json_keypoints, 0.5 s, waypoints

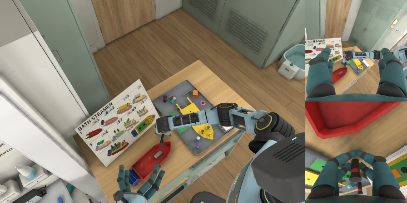R 507 -275 26, 13 -26 -96, 95 32 5, 0, tips 19 -4 129, 19 5 130, -19 12 130, -19 -17 130. L 416 73 493, 25 -95 -18, -87 -30 38, 112, tips 19 66 131, 19 -66 131, -19 -66 131, -19 66 131. Base. Camera 254 215 1241, 28 -45 -85, -89 -45 -6
{"right": {"points": [491.4, -244.4, 141.1, 497.8, -278.2, 25.7, 516.7, -271.9, 26.6], "thumb": [18.6, -4.0, 128.8], "index": [18.6, 5.2, 129.9], "middle": [-18.6, 12.3, 130.4], "ring": [-18.6, -17.5, 130.3]}, "left": {"points": [385.5, 187.6, 514.8, 358.0, 53.5, 518.1, 473.1, 93.3, 468.1], "thumb": [18.6, 66.1, 131.0], "index": [18.6, -66.2, 131.0], "middle": [-18.6, -66.2, 131.0], "ring": [-18.6, 66.2, 131.0]}, "base": [0.0, 0.0, 0.000]}

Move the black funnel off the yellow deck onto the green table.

{"right": {"points": [490.5, -244.3, 132.2, 496.6, -278.3, 16.8, 516.0, -271.8, 17.7], "thumb": [18.5, 18.3, 113.6], "index": [18.6, -29.7, 101.6], "middle": [-18.6, -24.9, 103.8], "ring": [-18.6, 20.4, 106.0]}, "left": {"points": [385.3, 186.9, 514.8, 357.7, 52.9, 518.1, 473.0, 92.7, 468.3]}, "base": [0.2, -1.0, 0.001]}
